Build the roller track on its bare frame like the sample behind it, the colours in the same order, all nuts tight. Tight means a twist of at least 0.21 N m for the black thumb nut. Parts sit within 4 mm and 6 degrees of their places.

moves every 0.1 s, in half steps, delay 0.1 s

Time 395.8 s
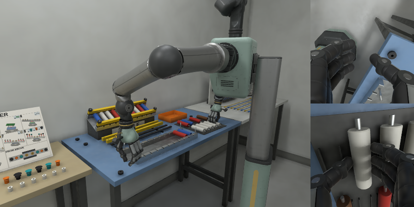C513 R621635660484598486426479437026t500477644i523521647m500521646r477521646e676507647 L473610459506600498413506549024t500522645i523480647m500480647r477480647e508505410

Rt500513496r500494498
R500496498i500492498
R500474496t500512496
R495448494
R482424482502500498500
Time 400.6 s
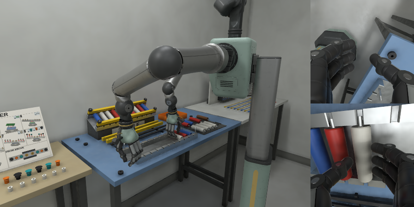C513 R535625585515598514428521434032t500474645i523523647m500524646r477524646e554510630 L473611459506600498413506549024t500522645i523480647m500480647r477480647e508505410

R548430587496500504500
R561464600496502504500
R568488605496502502500e599476578
R566496605496502502500
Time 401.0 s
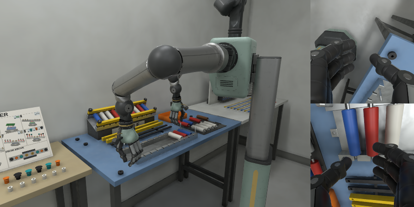C513 R545612605512599512427517434034t500474645i523525647m500525646r477525646e573501649 L473611459506600498413506549024t500522645i523480647m500480647r477480647e508505409

R564498608
R566500609498500504500
R564500608496500504500e638506547
R564502608496502504500e636514533
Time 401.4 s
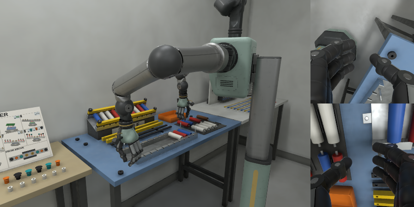C513 R558612628510599509426513434033t500474645i523525647m500525646r477525646e601500662 L473611459506600498413506549024t500522645i523480647m500480647r477480647e508505409

R564502610498502504500
R565504612498502504500e622516509
R563500612496502502500e613520502
R562504608496500502500e594514494
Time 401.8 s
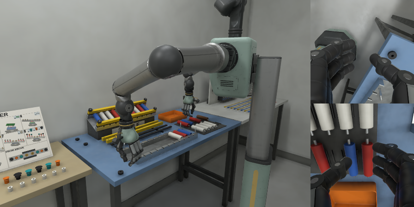C513 R571613652507600506425509435033t500474645i523525647m500525646r477525646e629503665 L473610459506600498413506549024t500522645i523480647m500480647r477480647e508505409

R560532608498500504500e569520490 Le496500504
R557560602498502504500e541528491
R549558581e518520496
R534538553500500502500
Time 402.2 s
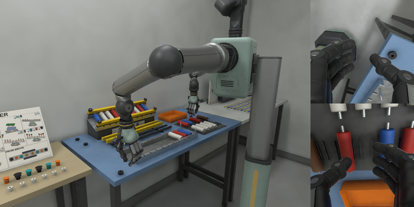C513 R583621675505600503424506435033t500474645i523525647m500525646r477525646e640508663 L473610459506600498413506549024t500522645i523480647m500480647r477480647e508505410

R517518524
hold
hold
hold
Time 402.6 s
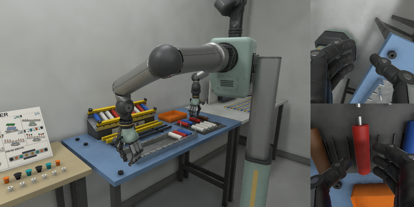C513 R586625680504600503424505435033t500474645i523525647m500525646r477525646e641508663 L473611459506600498413506549024t500522645i523480647m500480647r477480647e508505410

hold
hold
hold
R500498496
hold
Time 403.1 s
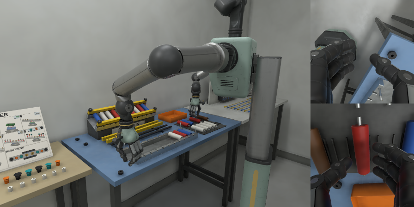C513 R586625680504600503424505435033t500474645i523525647m500525646r477525646e641508663 L473610459506600498413506549024t500522645i523480647m500480647r477480647e508505410

hold
hold
R502508500
R504518500
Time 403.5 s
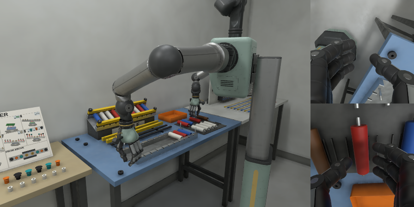C513 R586626679504600504424505435033t500474645i523525647m500525646r477525646e640508663 L473610459506600498413506549024t500522645i523480647m500480647r477480647e508505410

R504532502
R502540502e482518502
R502534500e486518502
R502522500t500502500i500498500m500499500r500499500e494514499
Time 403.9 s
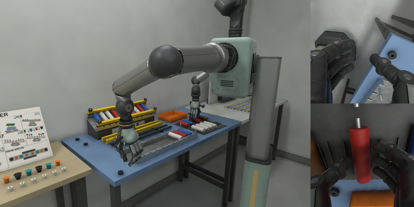C513 R586633680504600503424506435033t500474645i523525647m500525646r477525646e637512663 L473611459506600498413506549024t500522645i523480647m500480647r477480647e508505409

R502512500t500505500i500495500m500496500r500496500e492506501
Rt500505500i500495500e494502501
Rt500500499i500495500m500496500r500496500
Rt500501499i500499499m500501500r500501500
